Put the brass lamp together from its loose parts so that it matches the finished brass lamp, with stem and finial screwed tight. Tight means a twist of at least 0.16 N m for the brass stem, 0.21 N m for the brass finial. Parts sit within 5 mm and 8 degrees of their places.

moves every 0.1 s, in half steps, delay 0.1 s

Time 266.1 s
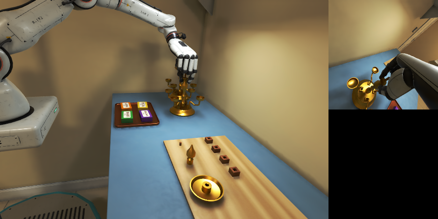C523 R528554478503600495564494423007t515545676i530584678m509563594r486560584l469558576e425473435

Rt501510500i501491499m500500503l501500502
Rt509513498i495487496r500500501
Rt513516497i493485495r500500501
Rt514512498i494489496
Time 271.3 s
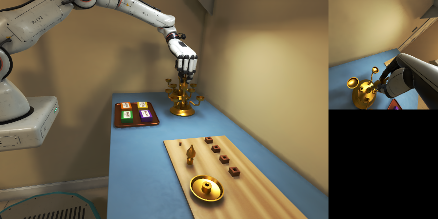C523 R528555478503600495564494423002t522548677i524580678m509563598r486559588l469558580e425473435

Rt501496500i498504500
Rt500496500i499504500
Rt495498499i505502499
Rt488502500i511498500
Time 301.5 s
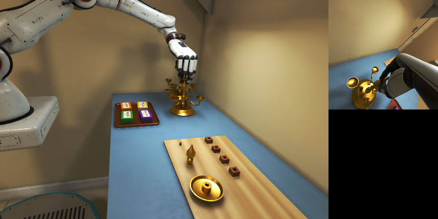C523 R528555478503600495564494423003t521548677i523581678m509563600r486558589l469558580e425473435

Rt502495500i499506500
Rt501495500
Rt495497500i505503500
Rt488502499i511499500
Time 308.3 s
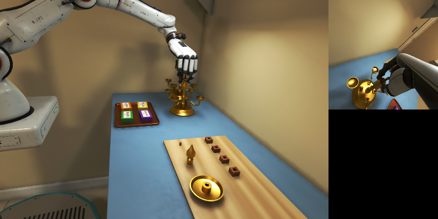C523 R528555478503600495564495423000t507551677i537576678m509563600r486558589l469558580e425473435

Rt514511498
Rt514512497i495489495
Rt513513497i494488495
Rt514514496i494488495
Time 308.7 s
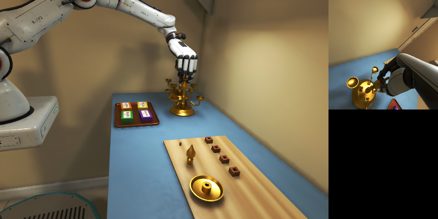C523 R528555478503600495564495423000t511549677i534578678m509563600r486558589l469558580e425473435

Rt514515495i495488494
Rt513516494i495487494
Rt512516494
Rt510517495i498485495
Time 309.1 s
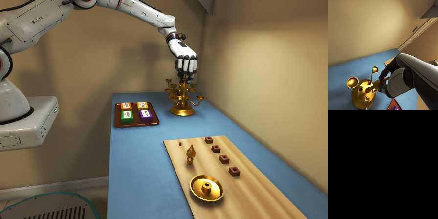C523 R528555478503600495564495423002t517548677i527580678m509563600r486558589l469558580e425473435

Rt504500500i498501501
Rt502497500i498504500
Rt502495500i499505500
Rt499497500i501504500
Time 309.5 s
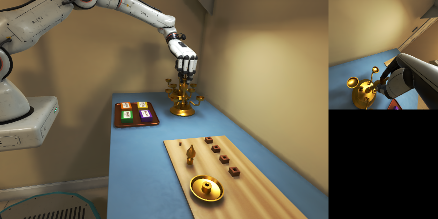C523 R528555478503600495564494423006t523545677i523583678m509563600r486558589l469558580e425473435

Rt492499500i507501500
Rt486504500i513497500
Rt485508500i514493500
Rt491509500i508492500
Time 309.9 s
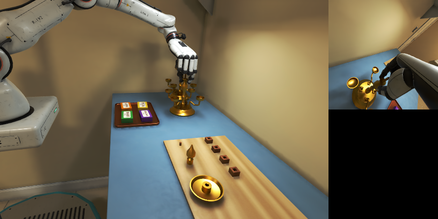C523 R528555478503600495564495423009t515544677i531585678m509563600r486558589l469558580e425473435

Rt501510499i500490498
Rt509513498i494487496
Rt513516497i493486495
Rt514511498i494489496
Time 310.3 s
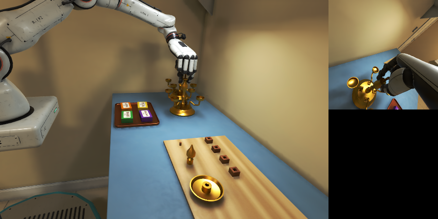C523 R528555478503600495564495423000t507551677i537576678m509563600r486558589l469558580e425473435

Ri495490496
Rt514512497i495489495
Rt513513496i494488494
Rt513514495i494488494
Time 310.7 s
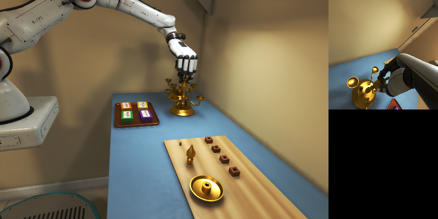C523 R528555478503600495564495423000t512549677i533578678m509563600r486558589l469558580e425473435

Rt513515495i495487494
Rt512516495i496486495
hold
Rt509517495
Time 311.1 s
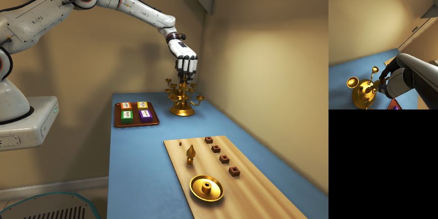C523 R528555478503600495564495423003t519548677i526580678m509563600r486558589l469558580e425473435

Rt502498500i498502500
Rt501495500i498505500
Ri499505500
Rt495498500i504503500
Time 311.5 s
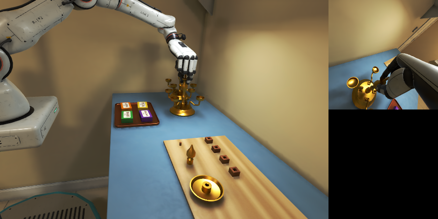C523 R528555478503600495564494423008t523544677i522584678m509563600r486558589l469558580e425473435

Rt489502500i511499500
Rt484506500i514495500
Rt487508500i511493500
Rt497509499i504492499
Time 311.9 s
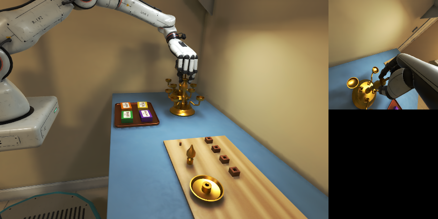C523 R528555478503600495564495423007t511545677i534584678m509563600r486558589l469558580e425473435

Rt507512498i497488497
Rt512515497i493485495
Rt514511499i493489497
hold
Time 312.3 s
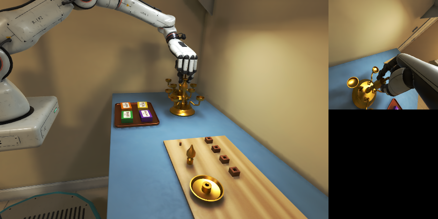C523 R528555478503600495564495423000t508551677i536576678m509563600r486558589l469558580e425473435

Rt514512497i495489495
Rt513513496i495488494
Rt514514495i495488494
Rt513515495i494487494
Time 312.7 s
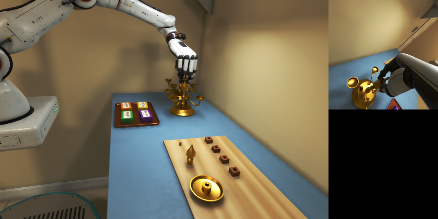C523 R528555478503600495564495423001t512549677i533579678m509563600r486558589l469558580e425473435

Rt512516495
Rt511516495i496486495
Rt510517495
Rt504499499i498502500
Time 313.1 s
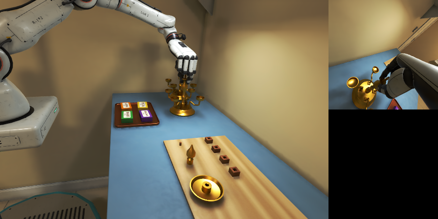C523 R528555478503600495564495423003t520547677i525581678m509563600r486558589l469558580e425473435

Rt501496500i499504500
Rt501495500i500505500
Rt497497500i502504500
Rt490500500i508501500
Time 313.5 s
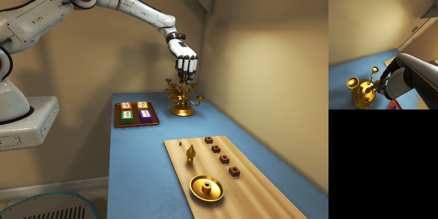C523 R528555478503600495564494423009t523544677i522584678m509563600r486558589l469558580e425473435

Rt485505500i513496500
Rt486508500i513493500
Rt493509500i507492500
Rt503511499i499490498
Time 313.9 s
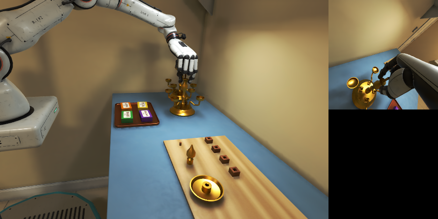C523 R528555478503600495564495423003t506548677i538581678m509563600r486558589l469558580e425473435

Rt511514498i494486496
Rt513516497i493485495
Rt514511498i494489496
Rt514511498
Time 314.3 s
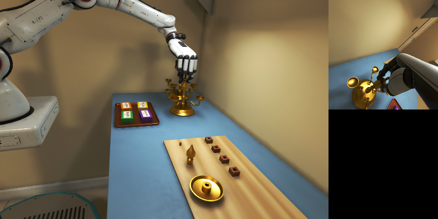C523 R528555478503600495564495423000t508551677i536577678m509563600r486558589l469558580e425473435

Rt514512497i494489495
Rt513514496i494488494
Rt513515495i494487494
Rt513516494i495487494
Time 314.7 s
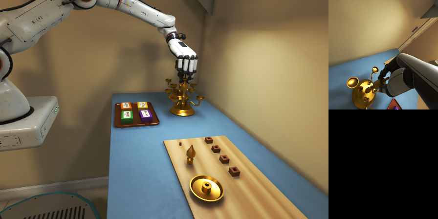C523 R528555478503600495564495423002t513548677i531579678m509563600r486558589l469558580e425473435

Rt512516494i496486494
Rt510517495i498485495
Rt508517495
Rt502512497i501489497
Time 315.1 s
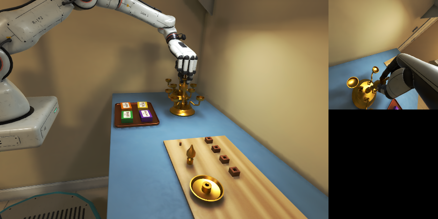C523 R528555478503600495564495423003t521547676i523581678m509563600r486558589l469558580e425473435

Rt501502499i500499499
Rt501495500i499506500
hold
hold
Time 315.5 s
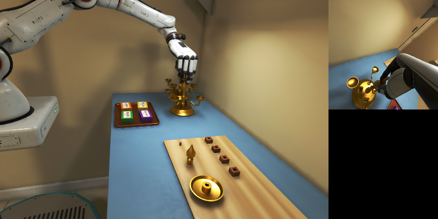C523 R528555478503600495564494423006t523545676i522583678m509563600r486558589l469558580e425473435

Rt499499500i500502500
Ri501501500
Rt501500500i499500500
Rt499501500i499502500m500500502r500500502l500499501
Rt498502500m500499505r500500503l501498504
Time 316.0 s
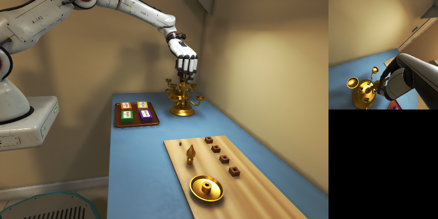C523 R528555478503600495564495423011t523543676i522587678m509563600r486558589l469558580e425473435

Ri500502500m500499506l501498504
Rt499504500i500496500r500499503
Rt500505500i500496500m500500501
Rt501500500i500496500
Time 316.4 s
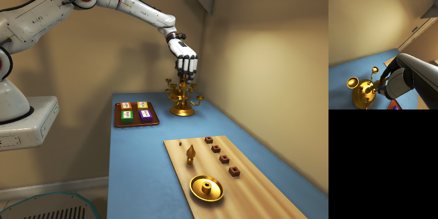C523 R528555478503600495564495423008t521545677i522586678m509562606r486557593l470556584e425473435

Rt500501500i500501500
Rt501507498i501495498m500500499r499500499l500500499
Rt501513497i502490497m500499495r499500496l500500496
Rt501516495i502486496r500500496l501500496
Rt501510497i501492498m500500495r500500496l501501496
Rm500500495r500501496l501501496
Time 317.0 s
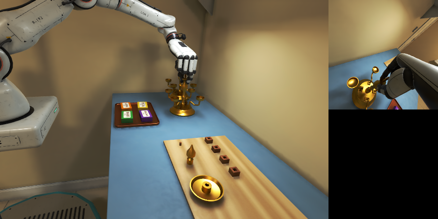C523 R528555478503600495564495423004t522547676i523582677m509561601r486557590l470556581e425473435

Rt501511497r500501496
Rt501510498m500500496r500501496l500501497
Rt501508498i501495498m500500496r500501496l500501497
Rt500506499i500496499m500500496r500501496l500501497
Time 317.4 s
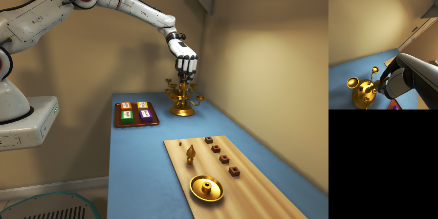C523 R528555478503600495564494423004t521547676i523583677m509562596r486558584l470558576e425473435

Rm500500496r499501497l500501497
Rm500501497r499502498
Rt501507498
hold
hold
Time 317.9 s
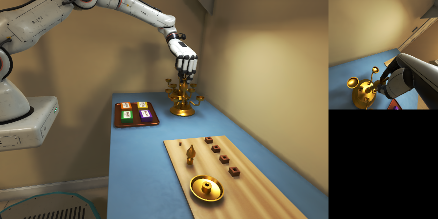C523 R528555478503600495564494423006t521546676i522583678m510563591r486560580l469559573e425473435

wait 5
Rt501509497i502491497m500500502r500500501l500500501
Rt500497500i500503500m500500503r500499503l500499502
Rt498495500i501505500m500500504r500499504l501499503
Rt493497500i506504500m500500504l501499503
Rt488502500i512499500r500500503
Rt486507500i514494500m500500503l501500502
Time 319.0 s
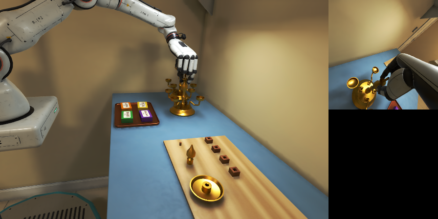C523 R528555478503600495564494423011t516543676i527587677m510563596r486559585l469558576e425473435

Rt490509500i509492500r500500502
Rt499510500i501491499m500500502l500500502
Rt508512499i495488497r500499502l500500501
Rt512515498i493486496m500500501
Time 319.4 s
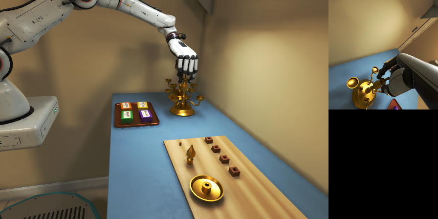C523 R528555478503600495564495423000t505551677i538577677m510563599r486558587l469557579e425473435

Rt514510499i495489497m500500501l501500501
Ri495490496
Rt514511497i495490495m500500501
Rt513512497i494489495r500500501
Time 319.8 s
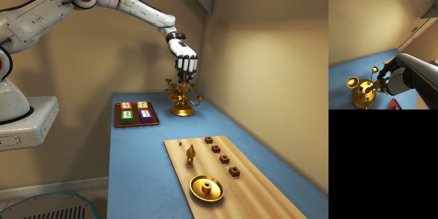C523 R528555478503600495564495423000t509550678i535578678m510563600r486558588l469557579e425473435

Rt513513496i494489495
Rt513514496i494488495
Rt513515495m500500501
Rt511516495i497487495
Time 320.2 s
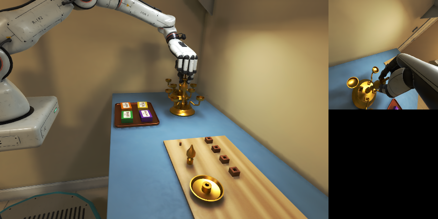C523 R528555478503600495564495423003t515548677i528581678m510563600r486558589l470557580e425473435

Rt510516495
Rt503499500i498503500
Rt501495500i499506500
Rt500495500i500506500
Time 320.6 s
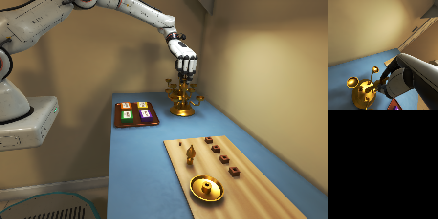C523 R528555478503600495564495423006t521546677i523583678m510563601r486558589l470557580e425473435

Rt496497499i504503500
Rt490501499i510499500
Rt485506500i513495500
Rt487508500i511493500
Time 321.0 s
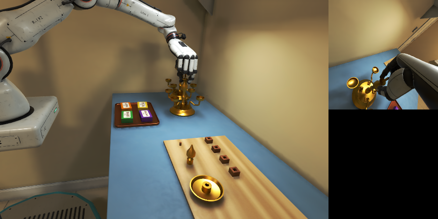C523 R528555478503600495564494423011t516543676i528587678m510563601r486558589l470557580e425473435

Rt495509500i505492499
Rt505511499i498489498
Rt511514498i493486496
Rt515511499
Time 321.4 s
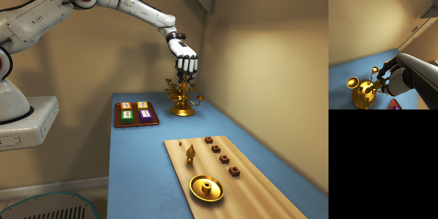C523 R528555478503600495564495423000t506551677i537577677m510563601r486558589l470557580e425473435

Ri495490496
Rt514511498i495490496
Rt513512497i494489495
Rt514512496
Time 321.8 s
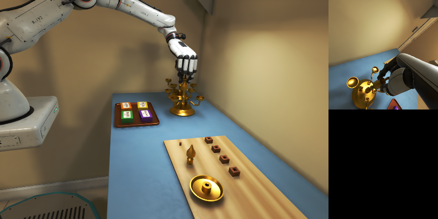C523 R528555478503600495564495423000t510550677i534579678m510563601r486558589l470557580e425473435

Rt514514496i495488495
Rt513515495i495487494
Rt513516495i496487495
Ri497486495
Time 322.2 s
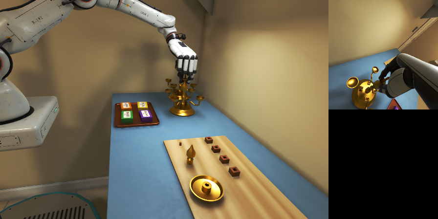C523 R528555478503600495564495423003t515548677i528581678m510563601r486558589l470557580e425473435

Rt504499500i497502500
Rt502497500i499504500
Rt501495500i500506500
Rt498496500i502504500
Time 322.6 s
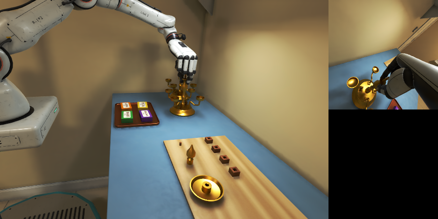C523 R528555478503600495564495423008t521545677i523585678m510563601r486558589l470557580e425473435

Rt492499500i507501500
Rt486504500i512496500
Rt486508500i513493500
Rt492509500i508492500
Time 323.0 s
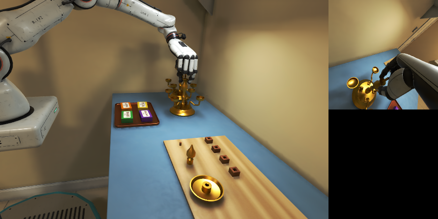C523 R528555478503600495564495423008t509544677i534585678m510563601r486558589l470557580e425473435

Rt501510499i500491498
Rt509513498i494487496
Rt513515497i493486495
Rt514510499i495490497
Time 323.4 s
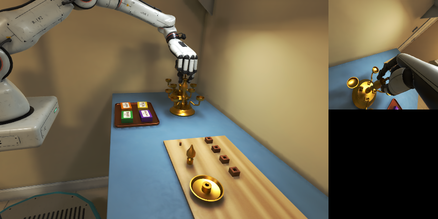C523 R528555478503600495564495423000t506552677i536577677m510563601r486558589l470557580e425473435

hold
Rt514511498i495489496
Rt514512497i494489495
Rt514513495i494488494
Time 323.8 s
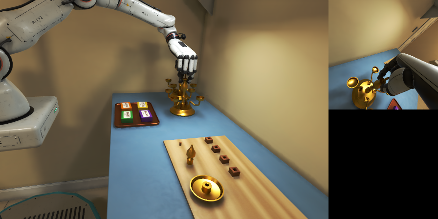C523 R528555478503600495564495423000t509550678i534579678m510563601r486558589l470557580e425473435

Rt514514495i495488494
Rt513515495i496487495
Ri497487495
Rt510516495
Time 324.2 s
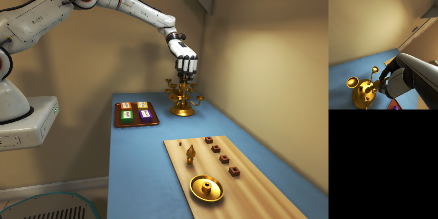C523 R528555478503600495564495423003t518547677i525581677m510563601r486558589l470557580e425473435

Rt503498500i498503500
Rt501495500i499506501
Rt500495500i500506500
Rt495498500i505503500
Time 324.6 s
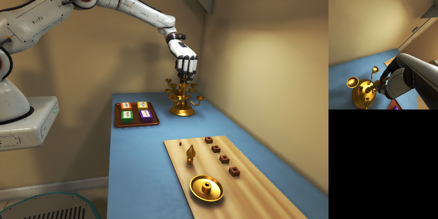C523 R528555478503600495564494423009t521544677i523585678m510563601r486558589l470557580e425473435

Rt489502500i511499500
Rt486507500i514494500
Rt488508500i511492500
Rt497509499i503491499
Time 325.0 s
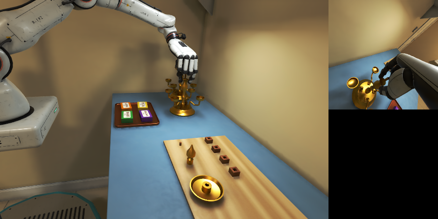C523 R528555478503600495564495423008t509545677i534585678m510563601r486558589l470557580e425473435

Rt507512499i496488497
Rt512515498i493486496
Rt514511499i494490497
hold
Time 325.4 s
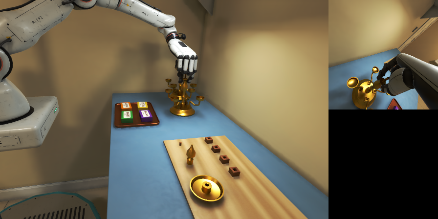C523 R528555478503600495564495423000t506552677i537577677m510563601r486558589l470557580e425473435

Rt514511498i495489496
Rt514512497i495489495
Rt514513496i494489494
Rt514514495i494488494
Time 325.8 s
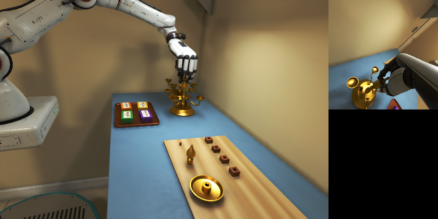C523 R528555478503600495564495423001t511549677i533579678m510563601r486558589l470557580e425473435

Rt513515495i495487495
Rt512515495i496487495
Rt511516495
Rt503499500i497502500
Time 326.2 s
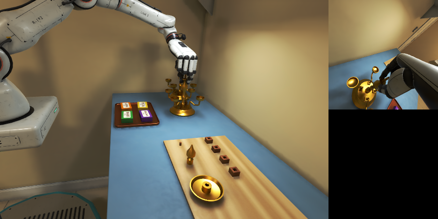C523 R528555478503600495564495423003t518547677i525581678m510563601r486558589l470557580e425473435

Rt501496500i499505500
Rt500495500i499506500
Rt497497500i503504500
Rt491500500i509500500
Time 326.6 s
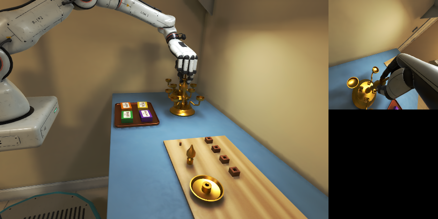C523 R528555478503600495564494423010t521543677i522586677m510563601r486558589l470557580e425473435

Rt486505500i513495500
Rt487508500i513492500
Rt493509500i506492500
Rt503511499i498490498
